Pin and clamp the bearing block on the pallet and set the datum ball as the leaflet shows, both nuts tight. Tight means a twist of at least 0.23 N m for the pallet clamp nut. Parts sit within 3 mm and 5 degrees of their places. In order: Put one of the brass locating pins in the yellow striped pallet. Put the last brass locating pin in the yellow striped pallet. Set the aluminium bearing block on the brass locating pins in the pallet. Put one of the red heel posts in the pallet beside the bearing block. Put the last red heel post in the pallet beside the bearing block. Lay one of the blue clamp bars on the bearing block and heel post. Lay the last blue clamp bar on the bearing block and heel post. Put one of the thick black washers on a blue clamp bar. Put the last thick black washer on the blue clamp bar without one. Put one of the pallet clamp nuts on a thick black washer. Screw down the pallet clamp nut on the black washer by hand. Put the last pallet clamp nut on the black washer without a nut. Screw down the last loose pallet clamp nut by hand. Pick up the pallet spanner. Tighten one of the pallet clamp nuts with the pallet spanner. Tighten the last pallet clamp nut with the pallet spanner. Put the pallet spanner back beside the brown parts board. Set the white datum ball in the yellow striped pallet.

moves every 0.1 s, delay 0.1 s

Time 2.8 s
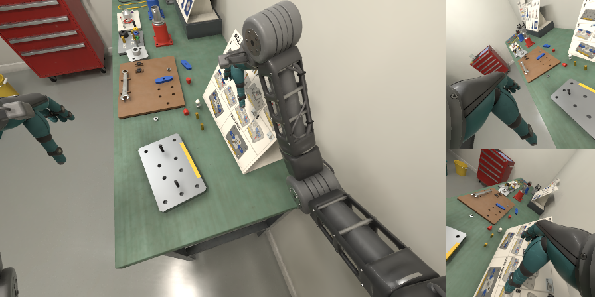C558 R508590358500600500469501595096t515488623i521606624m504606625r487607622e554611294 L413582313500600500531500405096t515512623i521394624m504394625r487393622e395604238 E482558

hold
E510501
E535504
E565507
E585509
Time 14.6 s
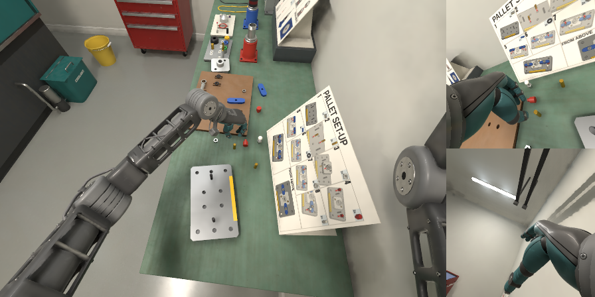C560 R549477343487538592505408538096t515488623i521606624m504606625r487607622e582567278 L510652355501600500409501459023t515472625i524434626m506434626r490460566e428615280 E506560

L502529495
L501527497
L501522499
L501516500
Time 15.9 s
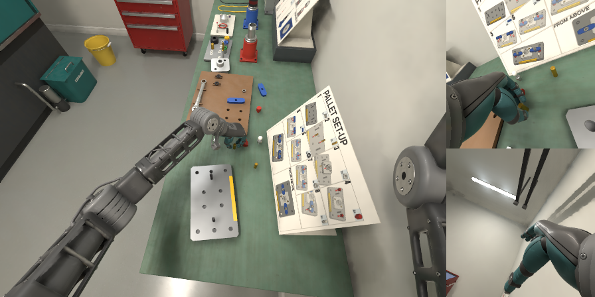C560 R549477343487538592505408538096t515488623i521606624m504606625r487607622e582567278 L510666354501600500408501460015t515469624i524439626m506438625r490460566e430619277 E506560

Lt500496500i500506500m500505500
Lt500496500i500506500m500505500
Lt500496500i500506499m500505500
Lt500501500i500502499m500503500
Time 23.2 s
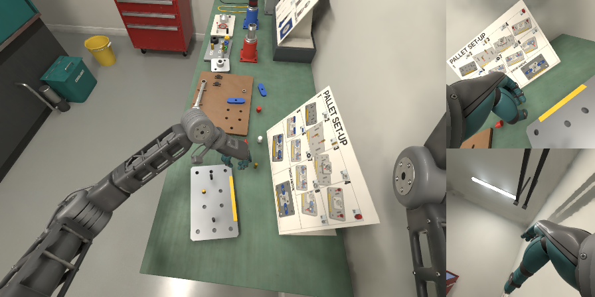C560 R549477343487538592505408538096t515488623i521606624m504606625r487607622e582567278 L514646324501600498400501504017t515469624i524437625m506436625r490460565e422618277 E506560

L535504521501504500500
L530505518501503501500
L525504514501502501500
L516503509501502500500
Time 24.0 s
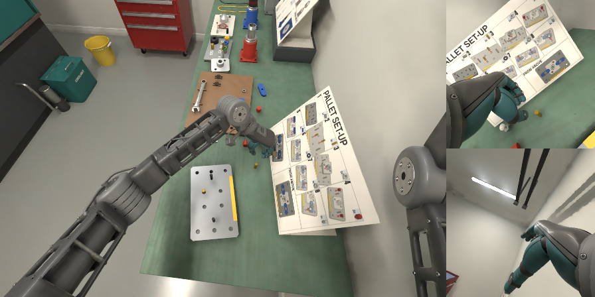C560 R549477343487538592505408538096t515488623i521606624m504606625r487607622e582567278 L531648334500600500401500510020t515471624i524436626m506436626r490460566e440612282 E506560

L499510498t500502500i500498500m500498500
L499521495
L499529493
L500529495
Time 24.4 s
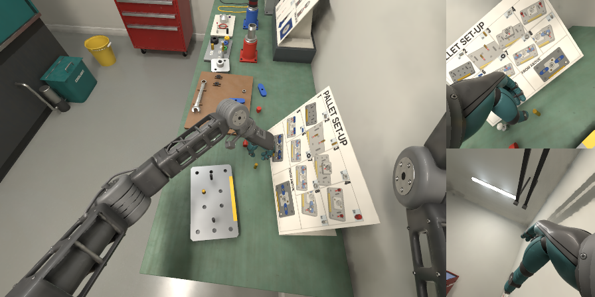C560 R549477343487538592505408538096t515488623i521606624m504606625r487607622e582567278 L531654333500600500401500510023t515472624i524434626m506434626r490460566e440615280 E506560

L500526497
L500521499
L500516500
L500511500
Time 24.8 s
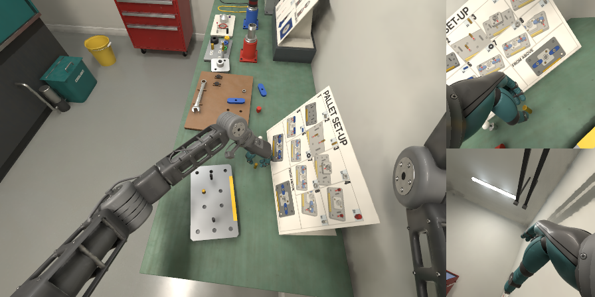C560 R549477343487538592505408538096t515488623i521606624m504606625r487607622e582567278 L530664332500600500401500510023t515472624i524434626m506434626r490460566e441618278 E506560

L500506500
hold
hold
hold
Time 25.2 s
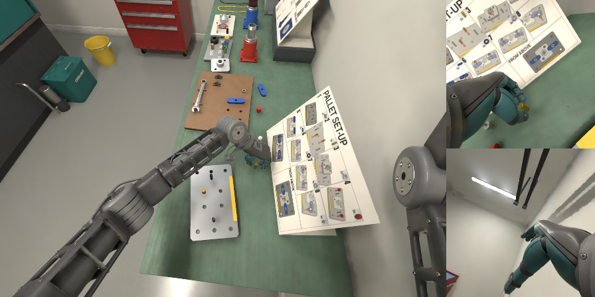C560 R549477343487538592505408538096t515488623i521606624m504606625r487607622e582567278 L530667332500600500401500510023t515472624i524434626m506434626r490460566e441618278 E506560

Lt500494500i500506500m500506500
hold
Lt500495500i500507500m500506500
Lt500495500i500507500m500506500
Lt500496500i500507500m500506500
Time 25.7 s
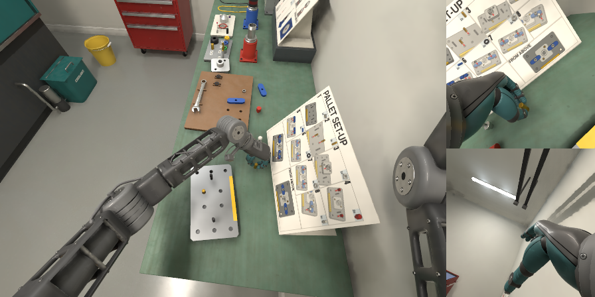C560 R549477343487538592505408538096t515488623i521606624m504606625r487607622e582567278 L530666332500600500401500510009t515466624i524442626m506442626r490460566e441618278 E506560

Lt500496500i500507499m500506499
Lt500499499i500503499m500502499
Lt501494498i499503499m500502499r500500499
Lt501491497i499503498m500503498r500500497
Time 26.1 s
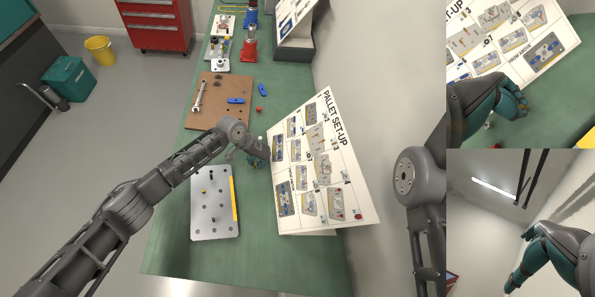C560 R549477343487538592505408538096t515488623i521606624m504606625r487607622e582567278 L530666332500600500401500510005t515465624i524445626m506445626r490460566e441618278 E506560

hold
Li499504499r500500497
Lr500500497
Li499505499
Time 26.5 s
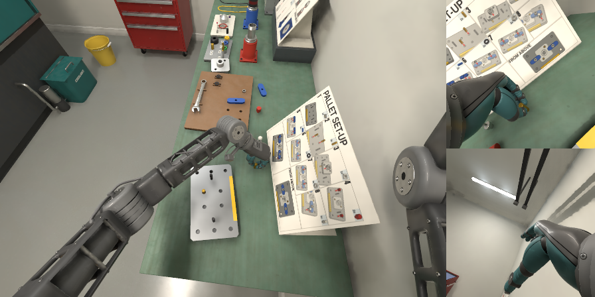C560 R549477343487538592505408538096t515488623i521606624m504606625r487607622e582567278 L530667332500600500401500510004t515464624i524445626m507445625r490460562e441618278 E506560

Lr500500497
hold
L500498500
L500496500r500499498
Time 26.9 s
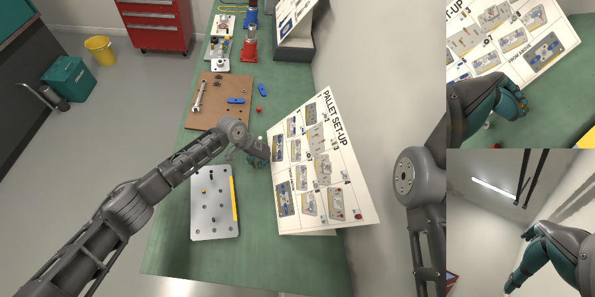C560 R549477343487538592505408538096t515488623i521606624m504606625r487607622e582567278 L530666332500600500401500510004t515464624i524445626m507445625r490460559e441618278 E506560

L500493500
L500490500
L499486499
L498481498
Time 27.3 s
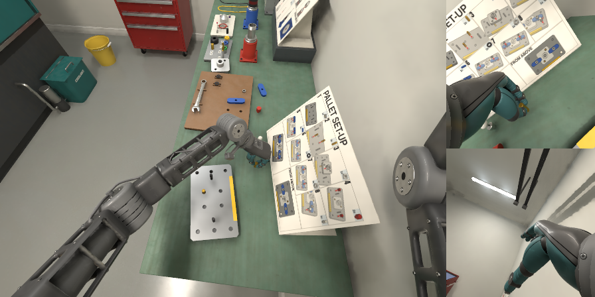C560 R549477343487538592505408538096t515488623i521606624m504606625r487607622e582567278 L530662332500600500401500510004t515464624i524445626m507445625r490459557e440617279 E506560

L492479491
L484479481500501500500e472503499
L475484471
L470489465499502500500
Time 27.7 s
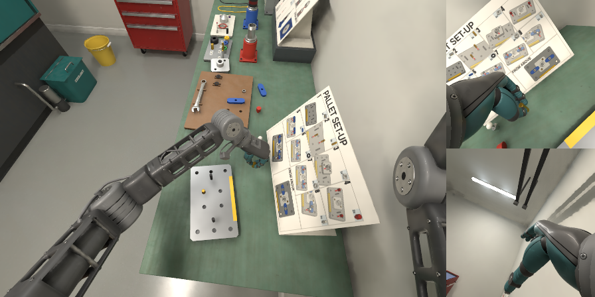C560 R549477343487538592505408538096t515488623i521606624m504606625r487607622e582567278 L524654325500600501401500511003t515464624i524445626m507445625r490459557e430618278 E506560

L468494462499502500500
L467498462499502500500
L466501461499502500500
L466503461499503500500
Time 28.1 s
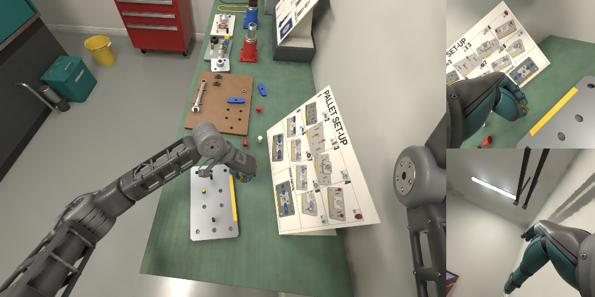C560 R549477343487538592505408538096t515488623i521606624m504606625r487607622e582567278 L511652309500600500401500514003t515464624i524445626m507445625r490459557e412623270 E506560

L469504463
L472506468499502500500
L479510475
L486515484
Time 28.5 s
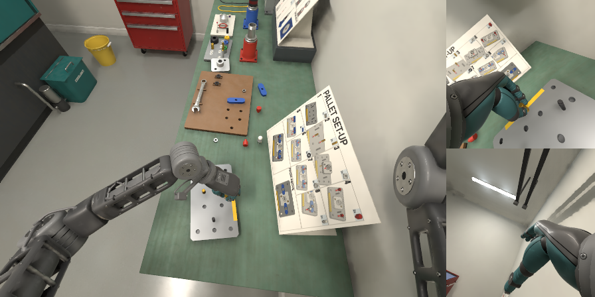C560 R549477343487538592505408538096t515488623i521606624m504606625r487607622e582567278 L499655295501600500401501516003t515464624i524445626m507445625r490459557e399624261 E506560

L494514492
L498508498
L500502500
hold
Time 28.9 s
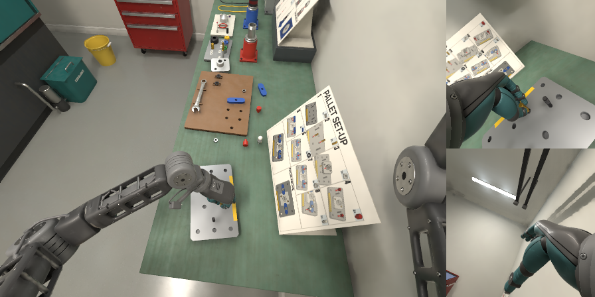C560 R549477343487538592505408538096t515488623i521606624m504606625r487607622e582567278 L497658293500600499401501517003t515464624i524445626m507445625r490459557e397625259 E506560

hold
L500501501499501500500
L500502502498500498500t502493498i498505498r500499500
L500503502497500498500
L499505500
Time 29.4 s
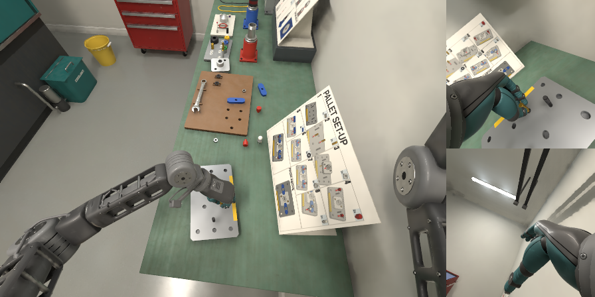C560 R549477343487538592505408538096t515488623i521606624m504606625r487607622e582567278 L498659293502600497401502517004t515464624i524446626m507445625r490458557e397625259 E506560

L500505500
L500505500
L500505500
L500506500
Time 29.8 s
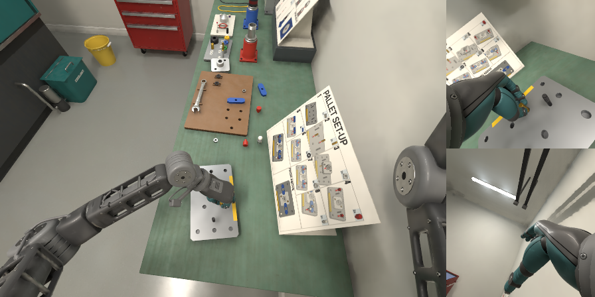C560 R549477343487538592505408538096t515488623i521606624m504606625r487607622e582567278 L497661294502600496402503517004t516464624i524445626m507445625r490458557e397625258 E506560

L500506500
L500505500
L500504500
hold
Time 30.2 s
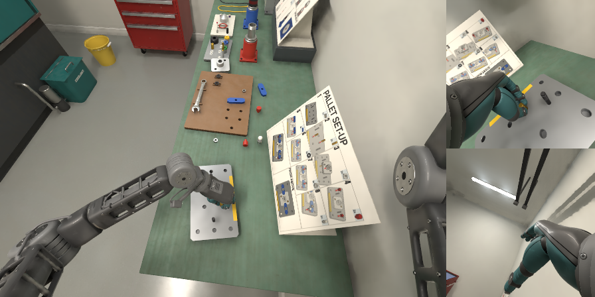C560 R549477343487538592505408538096t515488623i521606624m504606625r487607622e582567278 L497663293502600496402503517004t516464624i524445626m507445625r490458557e397626258 E506560

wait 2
Lt500496499i499503499m500501500
Lt500499500i500501500m500501500
Lt500502500i500498500m500498500
Lt500504500i500496500m500496500
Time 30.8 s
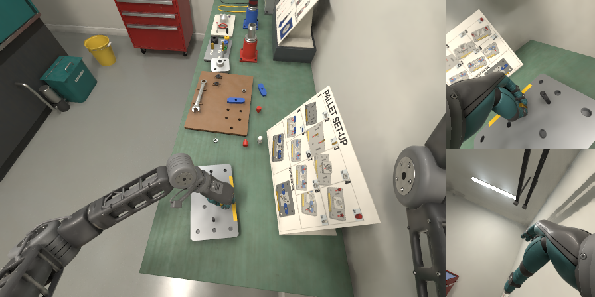C560 R549477343487538592505408538096t515488623i521606624m504606625r487607622e582567278 L497664293502600496402503517006t516465624i524444626m507445625r490458557e397626258 E506560

Lt500510499i501488499m500488499r500501502
Lt500509500i500488499m500489500r500501505
Lt500504500i499493499m500494500r500501506
Li499499500r500501505
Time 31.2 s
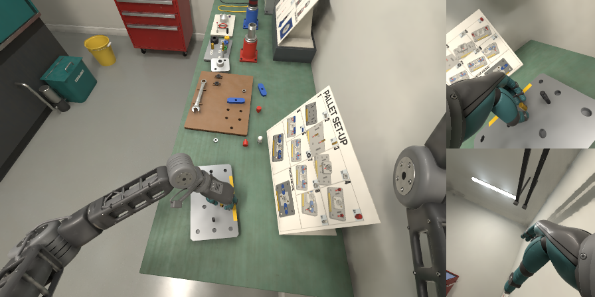C560 R549477343487538592505408538096t515488623i521606624m504606625r487607622e582567278 L497664293502600496402503517026t515474624i524432625m507433625r490459562e397626258 E506560

L500497500r500501504
L500492500
L499486501
L499482502
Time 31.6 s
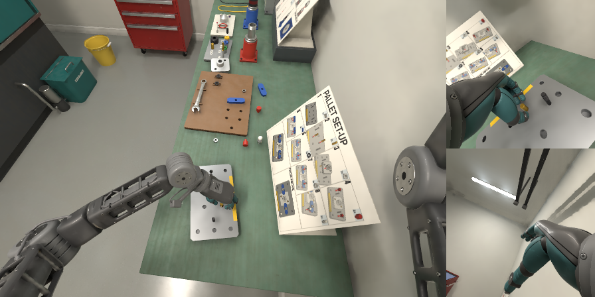C560 R549477343487538592505408538096t515488623i521606624m504606625r487607622e582567278 L497661294502600497402503517024t516473624i523434625m507434625r490460566e397625258 E506560

L498479509501500500500
L496476521502499500500
L493475533502499500500t499512500i500488500m500488500
L491477543503499500500
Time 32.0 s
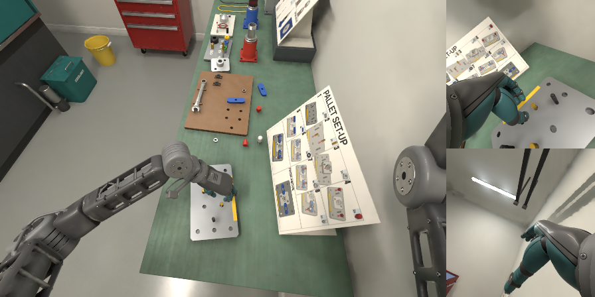C560 R549477343487538592505408538096t515488623i521606624m504606625r487607622e582567278 L496651301502600499401503516030t515475624i524431625m507431625r490460566e397622263 E506560

L490483549504499500500t500510500
L490490552504498500500
L489495552504498500500
L489498553504498500500
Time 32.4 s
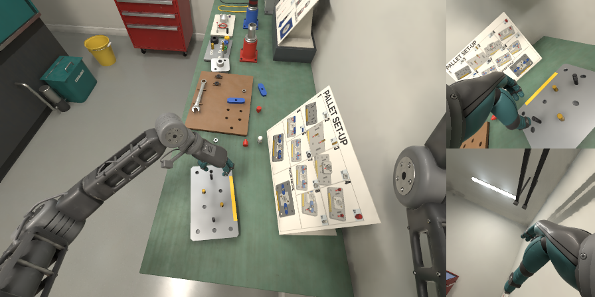C560 R549477343487538592505408538096t515488623i521606624m504606625r487607622e582567278 L491646323503600504401502514048t515485624i523422625m507422625r490460566e402617270 E506560

L489500553504498500500
L489501553505498501500
L489502553505499501500
L489503553505499500500
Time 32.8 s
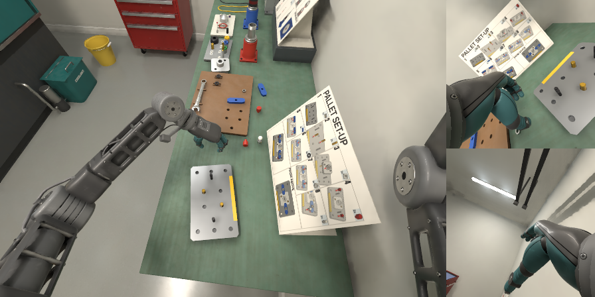C560 R549477343487538592505408538096t515488623i521606624m504606625r487607622e582567278 L486646345502600510401501512049t515485624i523422625m507422625r490460566e409612277 E506560

L490505550504498500500
L491506545504498501500
L493505533504499501500
L497502516
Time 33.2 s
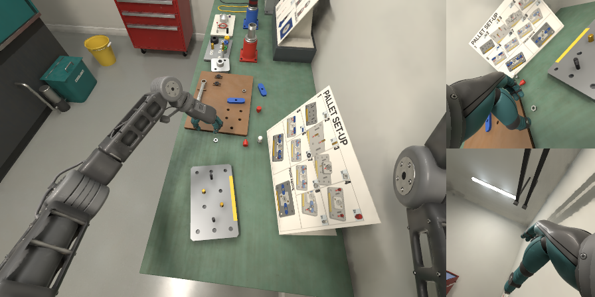C560 R549477343487537592505408538096t515488623i521606624m504606625r487607622e582567278 L483648364502599514401500510049t515485624i523422625m507422625r490460566e418606284 E506560

L499501504
hold
hold
B502500500
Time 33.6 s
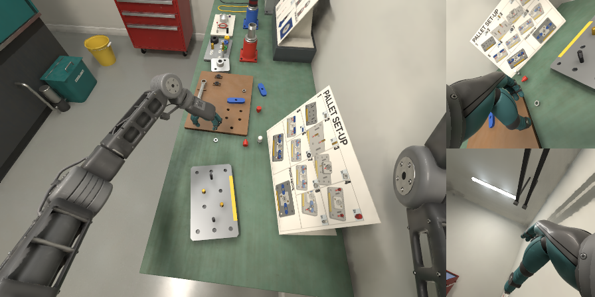C560 R549477343487538592505408538096t515488623i521606624m504606625r487607622e582567278 L482648365501599515401500510049t515485624i523422625m507422625r490460566e419606284 E506560

B507500500
B516500500
B526500500
B535500500
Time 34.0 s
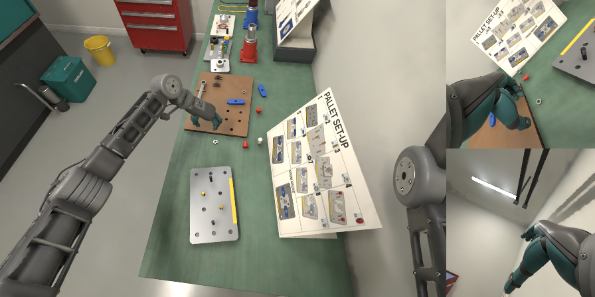C560 R549477343487538592505408538096t515488623i521606624m504606625r487607622e582567278 L482648365501599515401500510049t515485624i523422625m507422625r490460566e419606284 E506560

B543500501
B550500501
B556500500
L500499501 B562500500
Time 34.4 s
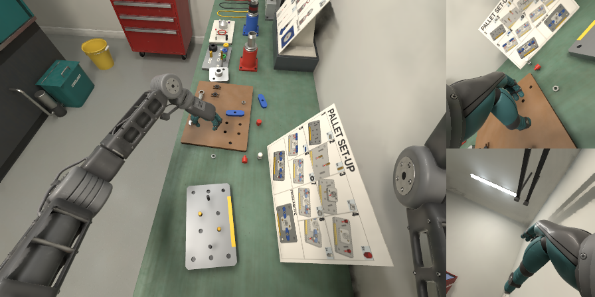C560 R549477343487538592505408538096t515488623i521606624m504606625r487607622e582567278 L482648365501599516401500510049t515485624i523422625m507422625r490460566e419606284 E506560

B566500501
B569500501
B572500500
B573500500
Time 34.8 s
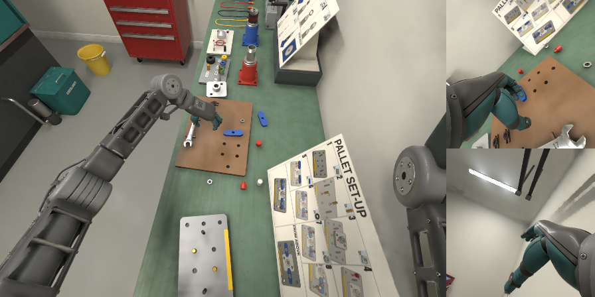C560 R549477343487538592505408538096t515488623i521606624m504606625r487607622e582567278 L482648365501599516401500510049t515485624i523422625m507422625r490460566e419606284 E506560

B573500501
B572500501
B569500501
B566500500
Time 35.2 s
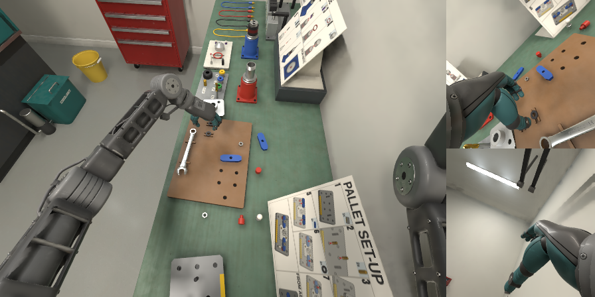C560 R549477343487537592505408538096t515488623i521606624m504606625r487607622e582567278 L482648365501599516401500510049t515485624i523422625m507422625r490460566e419606284 E506560

B561500500
B556500500
B549499501
B542499501
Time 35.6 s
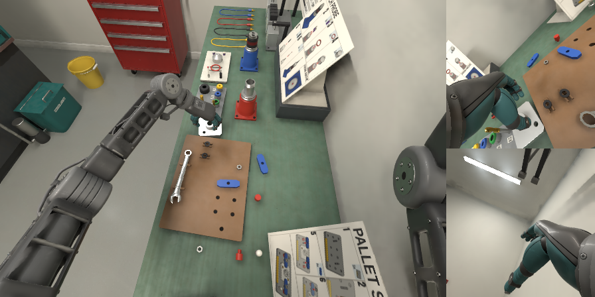C560 R549477343487537592505408538096t515488623i521606624m504606625r487607622e582567277 L482648365501599516401500510049t515485624i523422625m507422625r490460566e419606284 E506560

B534500500
B526500500
B517500500
B508500500
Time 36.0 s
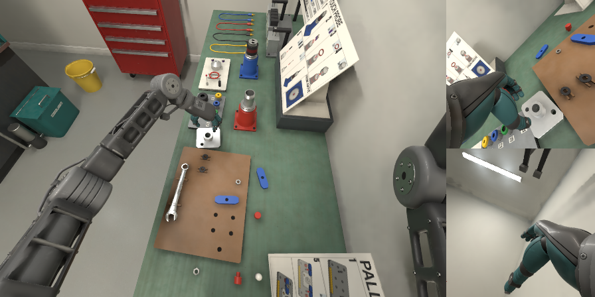C560 R549477343487537592505408538096t515488623i521606624m504606625r487607622e582567277 L482648365501599516401500510049t515485624i523422625m507422625r490460566e419606284 E506560

hold
hold
hold
hold
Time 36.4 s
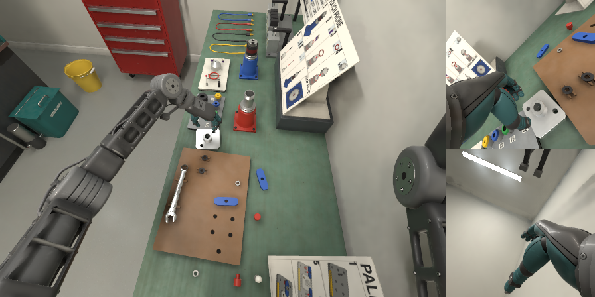C560 R549477343487538592505408538096t515488623i521606624m504606625r487607622e582567278 L482648365501599515401500510049t515485624i523422625m507422625r490460566e419606284 E506560

L500511492t500502500i500498500m500497500
L500522485
L500529487
L500527496i500499500
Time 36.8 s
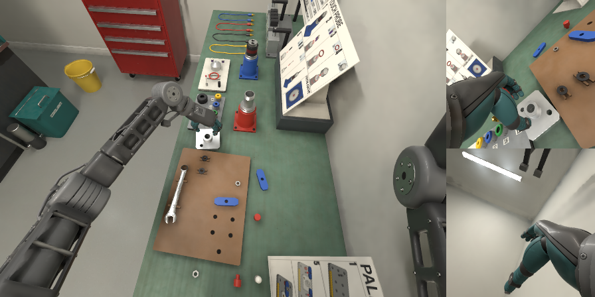C560 R549477343487538592505408538096t515488623i521606624m504606625r487607622e582567278 L482656361501599516401499510052t515487624i523420625m507419625r490460566e417611281 E506560

L501522502
L501516502
L500508501500501500500
hold
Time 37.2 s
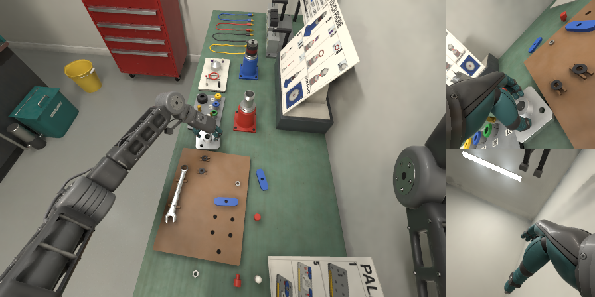C560 R549477343487538592505408538096t515488623i521606624m504606625r487607622e582567278 L482663361501599515401500511053t515487624i524419625m507419625r490460566e419612281 E506560

L500500500500500500500
L500500500
L500500500t500495500i500505500m500505500
hold
Lt500495500i500505500m500505500
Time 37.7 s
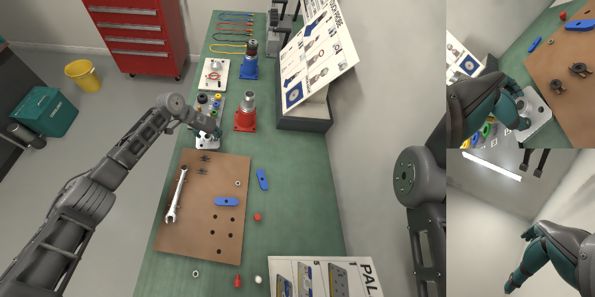C560 R549477343487538592505408538096t515488623i521606624m504606625r487607622e582567278 L482663361501599515401500511046t515484624i524423625m507423625r490460566e419612281 E506560

Lt500496500i500505500m500505500
Lt500496500i500505500m500505500
Lt500496500i500505500m500505500
Lt500496500i500505500m500505500
